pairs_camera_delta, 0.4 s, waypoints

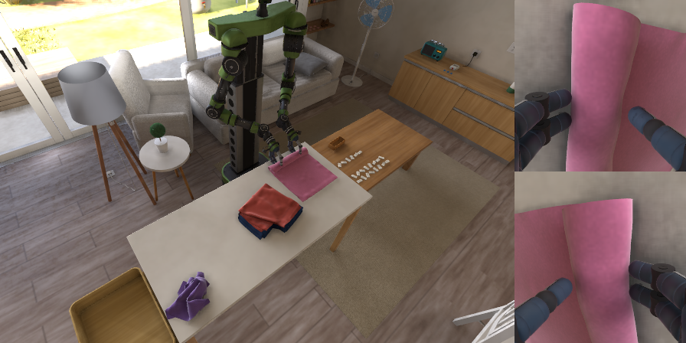R 139 -58 1833, 28 89 36, -54 -17 83, 50, tips 0 -34 146, 12 33 146, -12 33 147. L 276 -140 1913, 29 88 37, 56 16 -81, 50, tips 0 34 146, 12 -34 147, -12 -33 147. Base. Camera 2140, 5 -66 -75

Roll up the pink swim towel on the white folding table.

R: position x=+0 y=+0 z=+0 grip=-14 thumb thumb_x=+0 thumb_y=+8 thumb_z=+0 index index_x=+0 index_y=-8 index_z=+0 middle middle_x=+0 middle_y=-8 middle_z=+0 | L: position x=+0 y=+0 z=+0 grip=-14 thumb thumb_x=+0 thumb_y=-8 thumb_z=+0 index index_x=+0 index_y=+8 index_z=+0 middle middle_x=+0 middle_y=+8 middle_z=+0 | base forward=+0 left=+0 turn_left=+0.0
